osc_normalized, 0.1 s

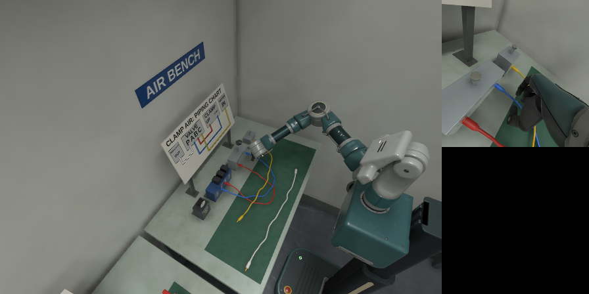R 580 -257 69, 13 2 -99, 19 -98 0, 13, tips 17 27 106, 17 67 108, 6 43 74, -10 41 62, -22 40 57. Base. Camera 225 516 1081, 41 -54 -74, -84 -54 -7

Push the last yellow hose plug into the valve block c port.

[-0.044, 0.135, 0.002, 0.003, 0.000, 0.134, 0.71, 0.000, 0.000, 0.000, 0.000, 0.000, 0.000, 0.000, 0.000, 0.000, 0.000, -0.001, 0.007, 0.005, 0.000, 0.010, 0.000, 0.000, 0.000]
